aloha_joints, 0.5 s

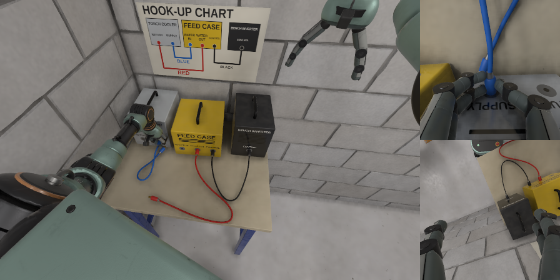R joints 110 -22 3 8 -111 -66, 627 6 1371, -1 0 -100, 0 100 0, 126, tips 0 -75 146, 12 74 147, -12 74 147. L joints 19 36 63 34 -76 -91, 524 542 880, 17 5 -98, -26 97 0, 10, tips 0 15 144, 12 -13 146, -12 -12 146. Torso joints 846. Base. Camera 126 41 1603, 57 30 -77, 47 -88 0
[0.326, 0.630, 1.096, 0.591, -1.321, -1.583, 0.08, 0.000, 0.015, 0.144, 0.012, -0.013, 0.146, -0.012, -0.012, 0.146, 1.912, -0.387, 0.056, 0.136, -1.942, -1.154, 1.00, 0.000, -0.075, 0.146, 0.012, 0.074, 0.147, -0.012, 0.074, 0.147, 0.846, 0.000, 0.000, 0.000]

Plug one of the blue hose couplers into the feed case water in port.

[0.223, 0.664, 1.214, 0.635, -1.338, -1.524, 0.00, 0.000, -0.007, 0.134, 0.012, 0.004, 0.139, -0.012, 0.006, 0.138, 1.855, -0.389, 0.154, 0.116, -1.990, -1.148, 1.00, 0.000, -0.075, 0.146, 0.012, 0.074, 0.147, -0.012, 0.074, 0.147, 0.846, 0.000, 0.000, 0.001]
